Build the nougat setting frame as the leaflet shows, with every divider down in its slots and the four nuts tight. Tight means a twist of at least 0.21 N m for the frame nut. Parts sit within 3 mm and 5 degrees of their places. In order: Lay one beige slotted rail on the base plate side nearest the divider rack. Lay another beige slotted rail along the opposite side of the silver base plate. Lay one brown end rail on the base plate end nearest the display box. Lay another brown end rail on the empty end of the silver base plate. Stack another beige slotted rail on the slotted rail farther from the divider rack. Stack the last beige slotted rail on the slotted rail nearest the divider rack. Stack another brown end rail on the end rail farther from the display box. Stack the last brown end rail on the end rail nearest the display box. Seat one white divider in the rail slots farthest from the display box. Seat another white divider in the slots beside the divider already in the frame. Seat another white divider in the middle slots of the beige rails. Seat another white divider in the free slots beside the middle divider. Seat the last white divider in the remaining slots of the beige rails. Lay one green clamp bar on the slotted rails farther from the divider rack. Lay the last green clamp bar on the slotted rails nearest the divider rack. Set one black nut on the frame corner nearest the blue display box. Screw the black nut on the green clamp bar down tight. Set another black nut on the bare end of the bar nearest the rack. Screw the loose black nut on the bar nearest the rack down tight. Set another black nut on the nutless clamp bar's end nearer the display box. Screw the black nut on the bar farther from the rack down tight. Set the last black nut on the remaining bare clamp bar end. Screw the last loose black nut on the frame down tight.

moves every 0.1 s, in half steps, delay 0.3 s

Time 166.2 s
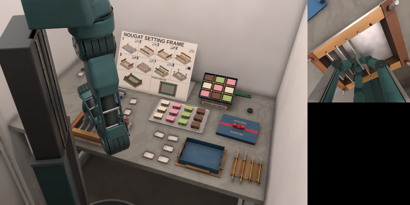C539 R434742509504600501515500401001t500492652i510506653m493504652e466693434

Rt500489501i506503500m490506501
Ri505503500
Rt500498500m497502500
Ri501500500
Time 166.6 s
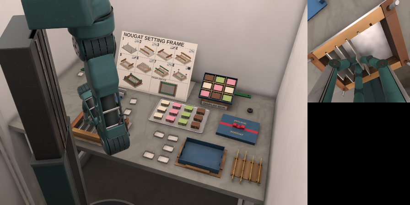C539 R434742509504600501515500401015t500483652i514508652m487508652e466693434

R500498500
R500486500
R499472502
R500464506
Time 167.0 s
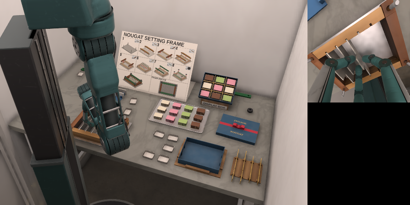C539 R434742509504600501515500401021t500481652i516509652m483510652e466693434

R503464513
R505468535500508500500
R509474557499518502500
R512484570499536502500
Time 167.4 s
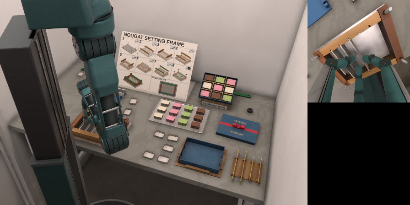C539 R434735511504600501515501401021t500481652i516509652m483510652e464694436

R512492576500552500500
R514496578502562501500
R516496579502566501500
R516498579502568501500
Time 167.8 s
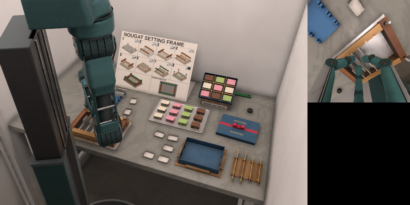C539 R436731524503600500490500401021t500481652i516509652m483510652e457696449

R516500583502568501500
R516500585502568501500
R514500585502568501500
R513502582502568501500
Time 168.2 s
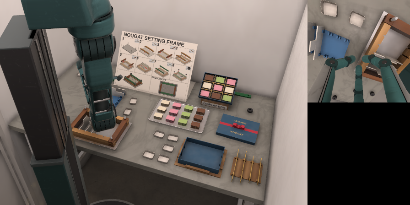C539 R440731542501600500443501418021t500481652i516509652m483510652e450694469

R513502580502564501500
R513502572500556500500
R514504564500548500500
R511508557500536500500
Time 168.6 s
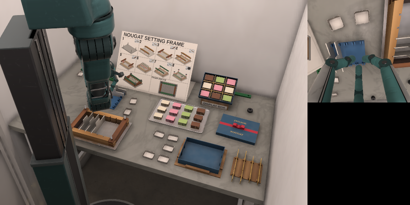C539 R443732560500600500410500456021t500481652i516509652m483510652e445687490

R508510552500524500500
R506514537
R503514519502502501500
R500510506
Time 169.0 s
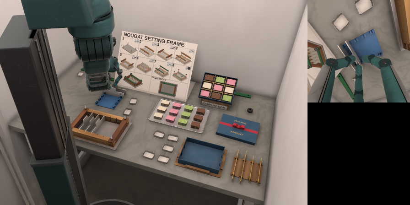C539 R445733573500600499401500483021t500481652i516509652m483510652e443676506

hold
hold
R500500500
hold
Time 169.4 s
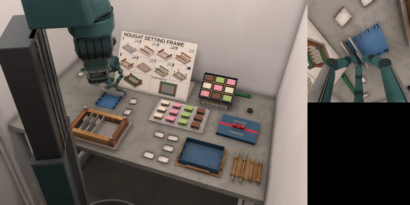C539 R446735576500600500401500484021t500481652i516509652m483510652e443674509

R500506500
R500512500
R502514501
R502516501
R500520500
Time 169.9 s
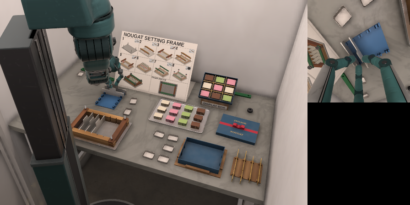C539 R446736576500600500401500484021t500481652i516509652m483510652e443674509

R500524500
R500522500
R500518500
R498510499
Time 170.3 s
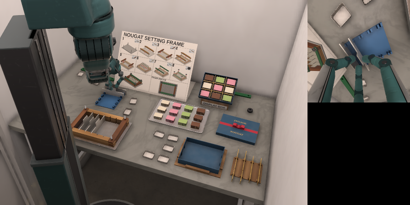C539 R446740576500600500401500484021t500481652i516509652m483510652e443673509

R498504499
hold
hold
Rt500503500i498499500m502499500
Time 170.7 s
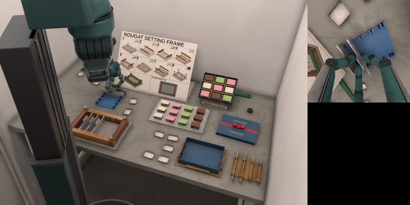C539 R446744576500600500401500484021t500481652i516509652m483510652e442673510

Rt500505500i496498500m504498500
Rt500505500
Rt500505500i496498500m504498500
Rt500505500i496498500m504498500
Rt500505500i496498500m504498500
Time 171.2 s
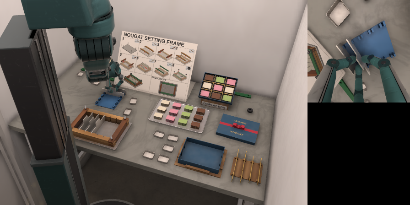C539 R446744576500600500401500484014t500486652i513508652m486508652e442673510

Rt500505500i496498500m504498500
Rt500500499i501500500m504498500
R500498500t500499500m504497500
R500488500i500500499m505497499
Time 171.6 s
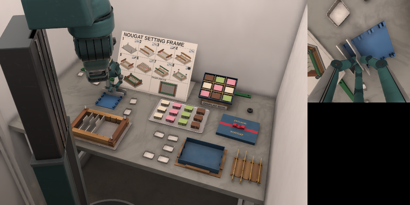C539 R446744576500600500401500484005t500491653i511506653m490506653e442673510

R500474500t500503499i495497498m503498498
R500458500t500507497i491495496m506497496
R501446496t500508496i490494495m507496495
R500442485500496500500
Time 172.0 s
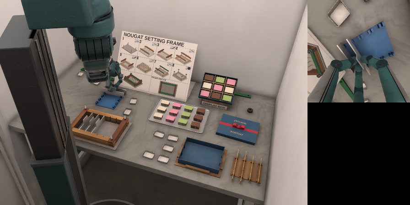C539 R446741576500600500401500484004t500490653i512507653m493504653e443673509

R499444473500490500500
R497452460500480500500
R496460447498472499500
R492470429498464499500
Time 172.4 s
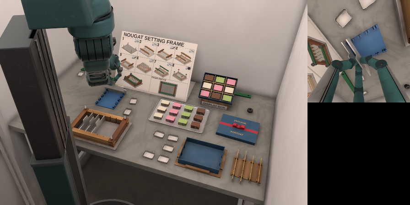C539 R445729573500600500402500480001t500492652i510506652m494504652e443677505

R492480417500458500500
R493492413500458500500
R493498421498464499500
R495500443498476499500
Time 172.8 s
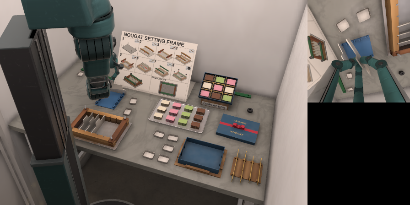C539 R444722559500600501410500456001t500492652i510506652m494504652e445686491

R496502464
R497502482
R499502496498500499500
hold
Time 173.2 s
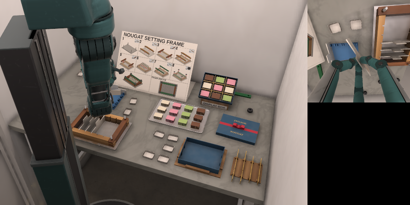C539 R443722546500600501420501440001t500492652i510506652m494504652e447692478

hold
B499500499
B494500492
B484500478
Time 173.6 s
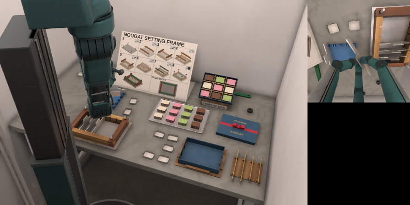C539 R443722545501600500420500440001t500492652i510506652m494504652e447692478

B472501462
R494498499 B462502448
B454503438
B449503433
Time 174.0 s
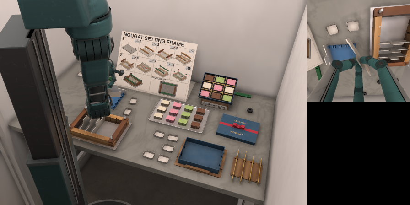C539 R443722544500600500416500445001t500492652i510506652m494504652e442692476

R500500500 B446503430
B447503429
B451503433
B457503442
